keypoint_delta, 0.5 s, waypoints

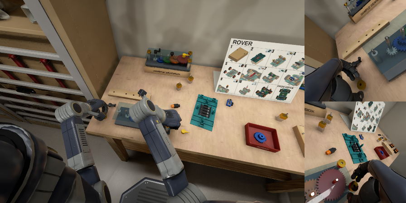R 72 602 292, 0 100 0, 94 0 35, 33, tips 15 23 124, 24 71 125, 6 72 125, -10 41 64, -22 40 58. L -258 652 371, 0 100 0, -21 0 -98, 34, tips 15 -23 125, 24 -71 125, 6 -72 126, -10 -40 66, -21 -39 60. Base. Head 12 55. Camera 685, 0 82 57, 100 0 0

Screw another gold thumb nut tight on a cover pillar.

R500499499538500462462501538t500500500i500500500m500500500r500499502l500500500 L500500500499500495501500504t500500500i500500500m500500500l500500500 B500500500 E500500
